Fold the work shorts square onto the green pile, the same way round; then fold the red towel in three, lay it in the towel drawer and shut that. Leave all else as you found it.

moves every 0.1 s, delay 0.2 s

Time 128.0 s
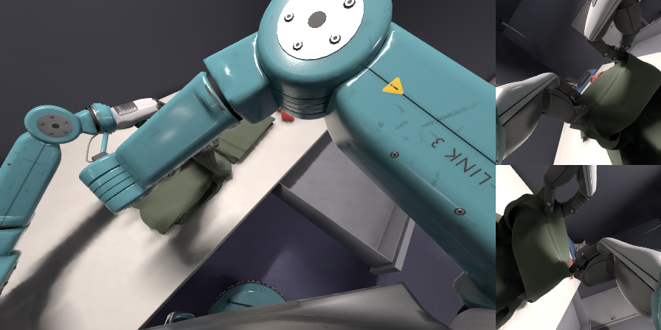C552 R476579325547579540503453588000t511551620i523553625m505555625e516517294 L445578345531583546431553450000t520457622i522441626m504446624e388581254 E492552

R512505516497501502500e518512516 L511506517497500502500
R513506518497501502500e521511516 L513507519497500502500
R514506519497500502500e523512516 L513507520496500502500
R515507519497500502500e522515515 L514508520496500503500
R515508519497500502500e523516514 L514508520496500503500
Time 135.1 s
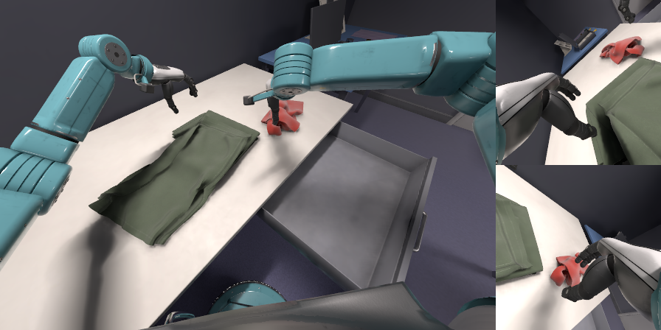C552 R523577362508598518494483598060t515509625i521584626m504585625e590525304 L443576375508598518449519416075t515498625i522408625m504408625e405560284 E492552

R523493496500495505500 L459495480498490500500t500504500i500497500m500496500
R520495496499495505500 L461497481498490500500i500497500
R518496497499496503500 L464499482498490500500t500503500i500497500m500497500
R517497498499497501500 L465500482498490500500t500503500i500496500m500497500
R515497498499498500500 L466500481498491500500
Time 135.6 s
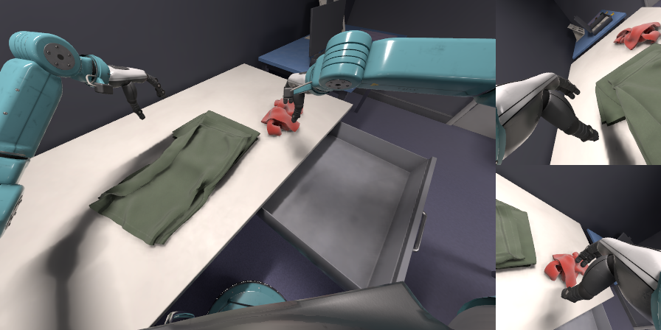C552 R534573359498598517486482598062t515508625i521585626m504585625e605527295 L422573364506599516466517408085t515503625i522403625m504403625e391562273 E492552

R514498498499498500500 L466500480498491500500t500503500i499497500m500497500
R514498498 L466501480498491500500
R514498499499498499500 L466501480498491501500t500503500i500498500m500497500
R513498499 L466502479497491501500
R512498499499498500500 L466501479497491500500t501502499i500498499m500497500
